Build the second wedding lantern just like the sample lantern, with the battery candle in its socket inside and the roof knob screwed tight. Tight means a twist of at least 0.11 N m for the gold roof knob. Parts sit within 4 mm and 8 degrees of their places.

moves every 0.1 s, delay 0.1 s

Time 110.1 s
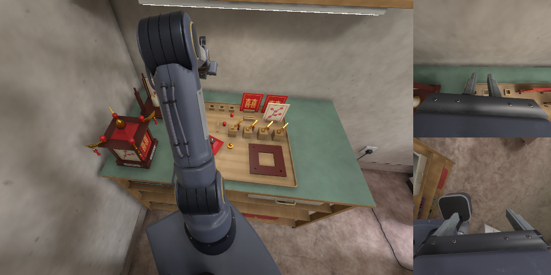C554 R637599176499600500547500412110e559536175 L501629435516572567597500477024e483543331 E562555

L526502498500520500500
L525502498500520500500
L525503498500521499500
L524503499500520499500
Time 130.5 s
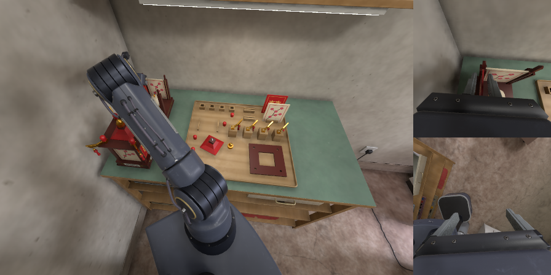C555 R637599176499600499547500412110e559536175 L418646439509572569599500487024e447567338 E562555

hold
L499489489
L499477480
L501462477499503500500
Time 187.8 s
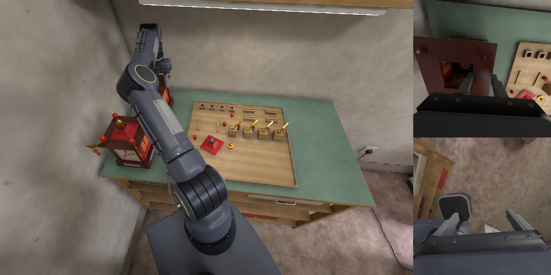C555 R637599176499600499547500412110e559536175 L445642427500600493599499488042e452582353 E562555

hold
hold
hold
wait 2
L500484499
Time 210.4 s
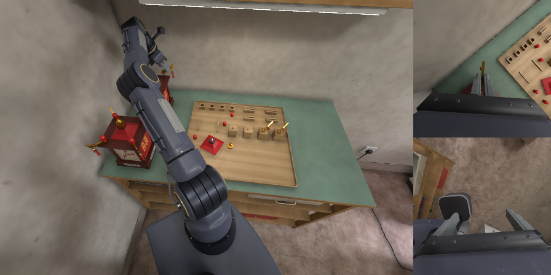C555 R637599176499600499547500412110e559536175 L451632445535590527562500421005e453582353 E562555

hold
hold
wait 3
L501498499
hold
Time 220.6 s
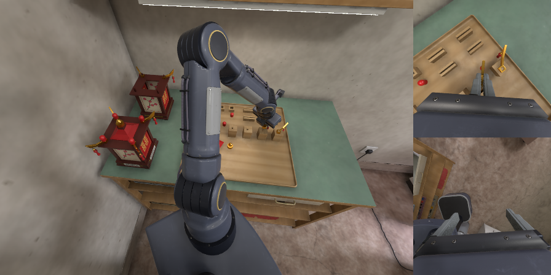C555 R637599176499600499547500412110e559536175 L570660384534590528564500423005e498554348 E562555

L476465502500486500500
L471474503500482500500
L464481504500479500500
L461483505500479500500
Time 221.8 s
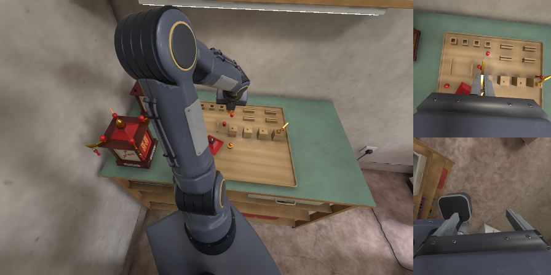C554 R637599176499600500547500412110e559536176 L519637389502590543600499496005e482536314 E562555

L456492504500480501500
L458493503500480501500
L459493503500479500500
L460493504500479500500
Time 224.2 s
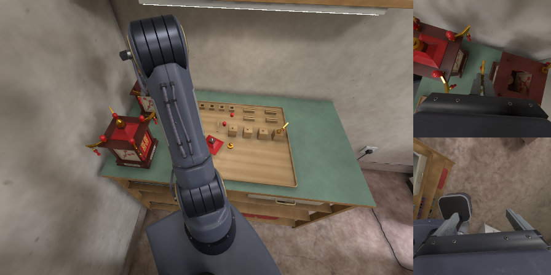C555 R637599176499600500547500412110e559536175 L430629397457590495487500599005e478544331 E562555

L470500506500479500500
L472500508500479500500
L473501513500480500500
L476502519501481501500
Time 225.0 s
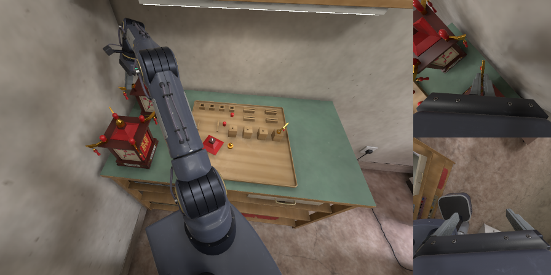C555 R637599176499600499547500412110e559536175 L412631410465590473439500579005e467573356 E562555

L500497500501500500500
hold
hold
hold
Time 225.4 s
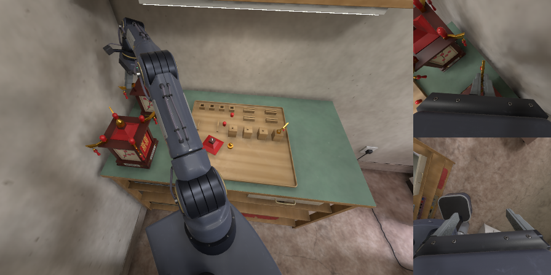C555 R637599176499600499547500412110e559536175 L411631410465590473439499579005e467573357 E562555

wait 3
L501499499
hold
L500499499
hold
L499501501
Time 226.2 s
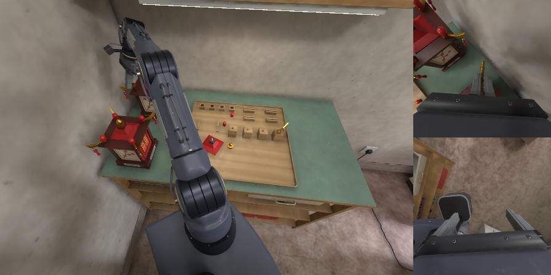C555 R637599176499600499547500412110e559536175 L412631410465590473439499579005e467573356 E562555

L499505505
L498506507
hold
hold
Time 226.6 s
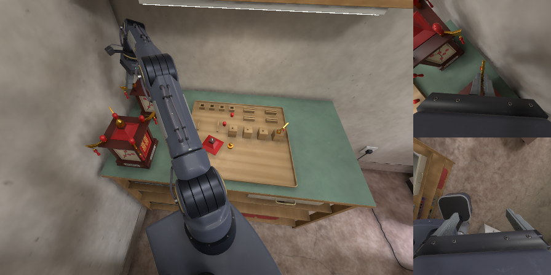C555 R637599176499600499547500412110e559536175 L411633412465590473438499579005e466576358 E562555

hold
hold
hold
L500499497500499500500
L499499495499499500500
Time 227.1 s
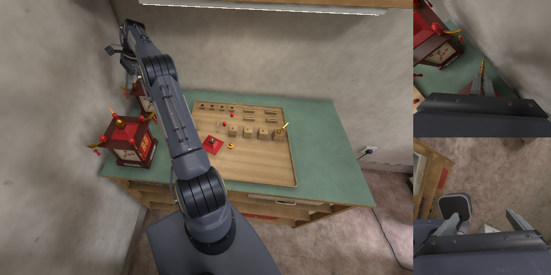C555 R637599176499600499547500412110e559536175 L411633412465590473438499579005e466577358 E562555

L499500495
L499501497
L500502499
L500502499
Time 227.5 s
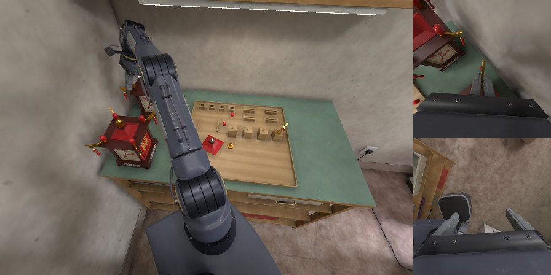C555 R637599176499600499547500412110e559536175 L411633411465590472438500578005e466576358 E562555

L500503499
L500503499
L500503499
L500503499
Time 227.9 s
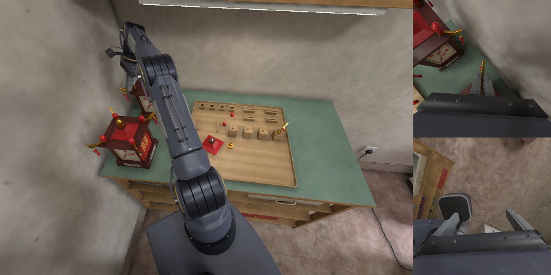C555 R637599176499600499547500412110e559536175 L411635411465590472438500578005e466577358 E562555

L500503499
L500504499
hold
hold
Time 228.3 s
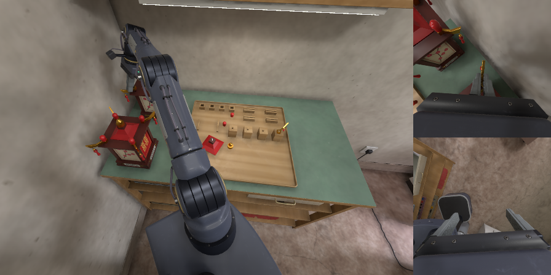C555 R637599176499600499547500412110e559536175 L411636411465590472438500578005e466577358 E562555

hold
L500501499
L500504499
L500506499
L500505499
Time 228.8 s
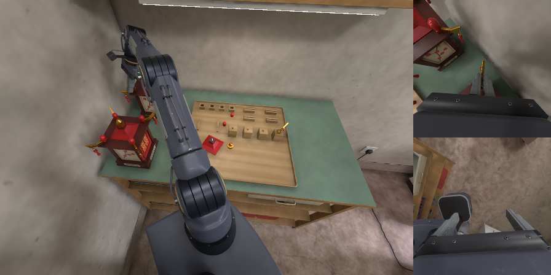C555 R637599176499600499547500412110e559536175 L411638411465590472438500578005e466577359 E562555

L500503499
L500501499
L499500499
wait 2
L500500499
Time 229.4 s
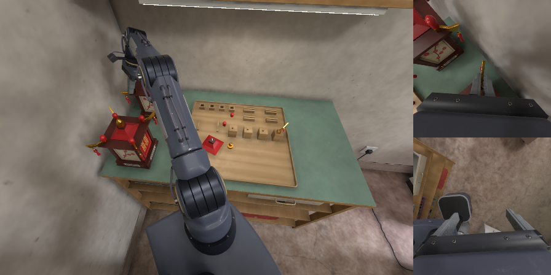C555 R637599176499600499547500412110e559536175 L411639411465590472438500578005e466577359 E562555

L500500499500500500517
hold
hold
hold
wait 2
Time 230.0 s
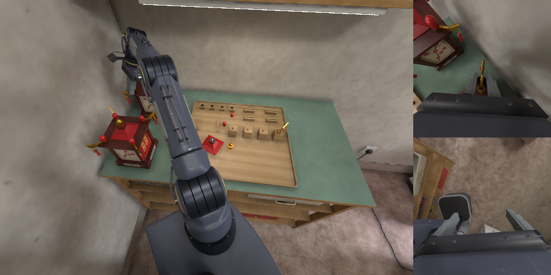C555 R637599176499600499547500412110e559536175 L411639411465590472438500578022e466577359 E562555

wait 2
L501493500
L502486501
L505478502500502500500
L508476501500505500500
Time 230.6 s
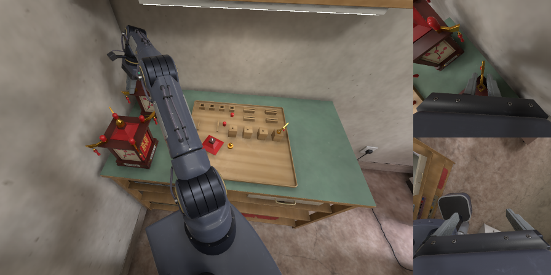C555 R637599176499600499547500412110e559536175 L411637412465590472438500578022e467577359 E562555

L516481498501510500500
L523488494501515500500
L529493491501518499500
L532496491500519499500e514463473
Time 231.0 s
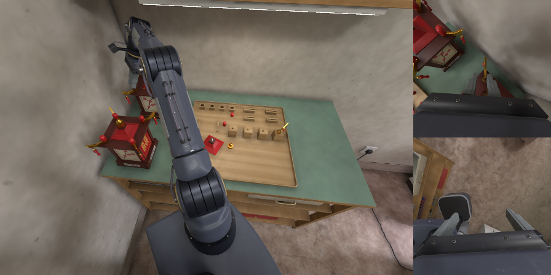C555 R637599176499600499547500412110e559536175 L417630412462590478449500586022e472567354 E562555

L533499491500519499500
L532500492500518499500
L533501492500518499500
L534501492500519499500
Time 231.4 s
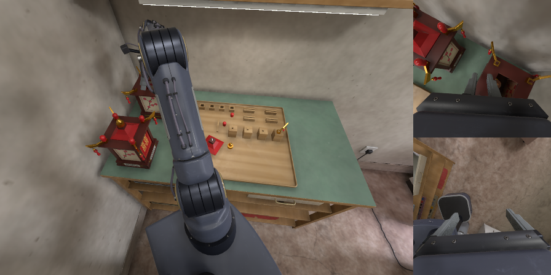C555 R637599176499600499547500412110e559536175 L432629408458590490477500597022e478551341 E562555

L535501492500519499500
L535502493500518499500
L535502493500518499500
L534503493500518499500
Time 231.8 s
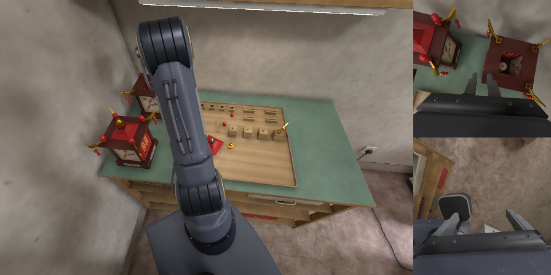C555 R637599176499600499547500412110e559536175 L445630406458591500500500600022e481546335 E562555

L534503493500519499500
L535503493500519499500
L535503492500519499500
L534503492500518499500
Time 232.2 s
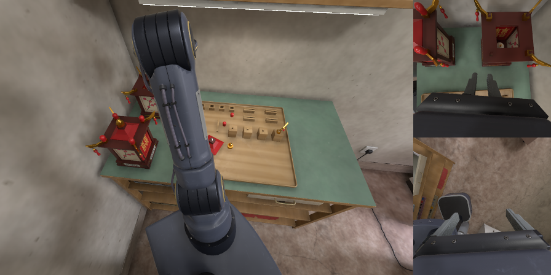C554 R637599176499600499547500412110e559536175 L461632403461591513530500595022e482540326 E562555

L533503492499518499500
L532503492499518499500
L531504493499519499500
L530504493499519499500
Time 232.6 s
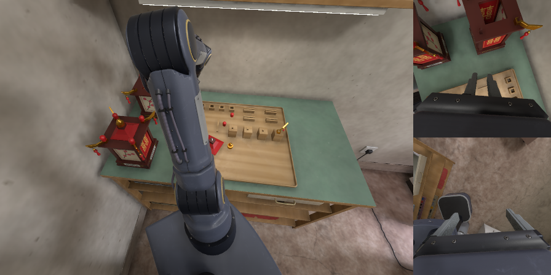C554 R637599176499600499547500412110e559536176 L473633400465591521551500586022e483539322 E562555

L530504493499519499500
L529504493499518499500
L528504493499518500500
L528504493499519500500
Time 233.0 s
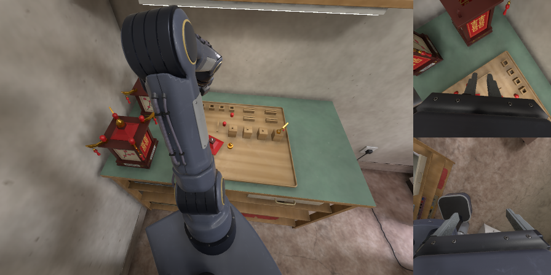C554 R637599176499600499547500412110e559536176 L485635398473592528572500569022e483537319 E562555

L528503493499519499500
L529503493499519499500
L529504493499518499500
L529504493499519499500
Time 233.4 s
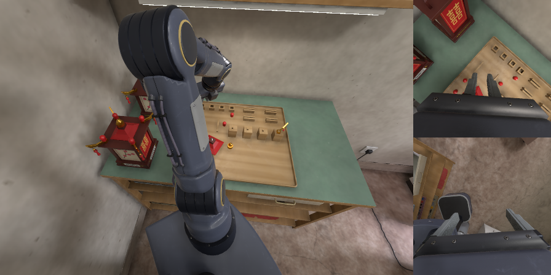C554 R637599176499600500547500412110e559536176 L499637395482593533590501544022e483537318 E562555

L528504492499519499500
L528504492499518500500
L530505492499518500500
L531505493499518499500
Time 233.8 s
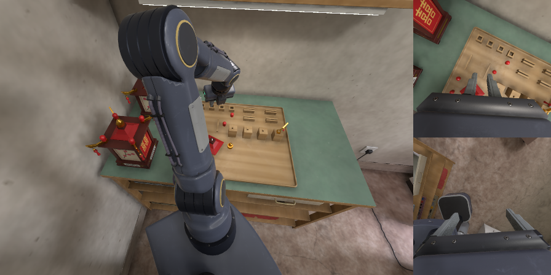C554 R637599176499600500547500412110e559536176 L511639392492593535598501519022e483537318 E562555

L531506492499519499500
L533506492499519499500
L534506492499519499500
L535506492499518499500
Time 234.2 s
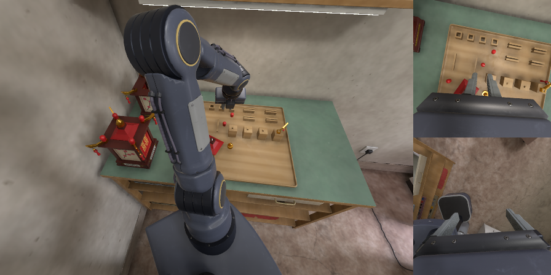C554 R637599176499600500547500412110e559536176 L523641389501594535600501495022e484538321 E562555

L537506492499519499500
L537506492499518500500
L541506491500519500500e506509520
L543506491500519500500
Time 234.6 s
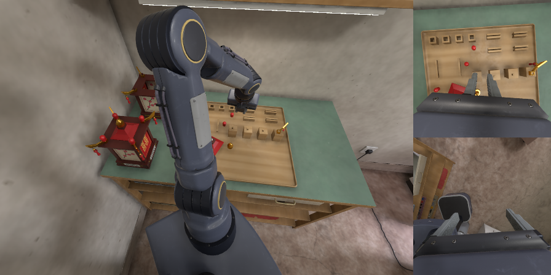C554 R637599176499600500547500412110e559536176 L538644386511594532595500469022e486540326 E562555

L546506490500518499500
L551506489500518499500
L554507489500519499500
L550508491501518500500
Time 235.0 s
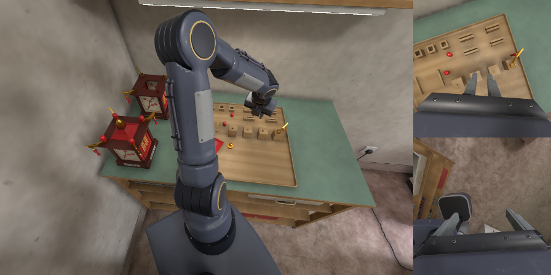C554 R637599176499600500547500412110e559536176 L558646382519594528584500445022e491545336 E562555

L530505495501511500500
L512502497
hold
hold
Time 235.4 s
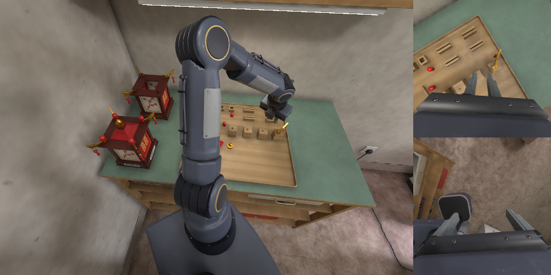C555 R637600176499600500547500412110e558536175 L572649380523594525573500432022e498549342 E562555

hold
hold
L498499501
hold
hold
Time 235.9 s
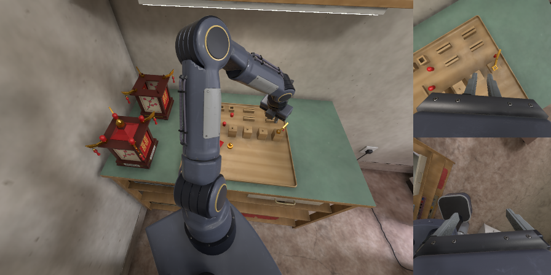C554 R637599176499600500547500412110e559536175 L571649380523594525573500432022e498549342 E562555

hold
L516506497500508500500
L533514495500514500500
L539527497500513500500
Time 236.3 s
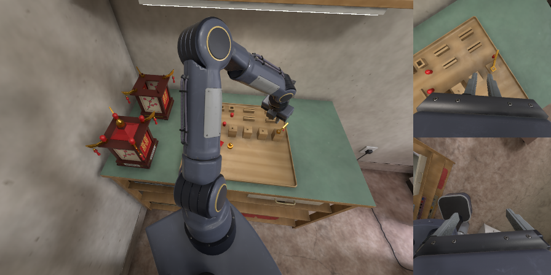C554 R637599176499600500547500412110e559536176 L576650380525594524568500427022e499550344 E562555

L532534502
L520533504500502499500
L510524504e514518512
L504516503
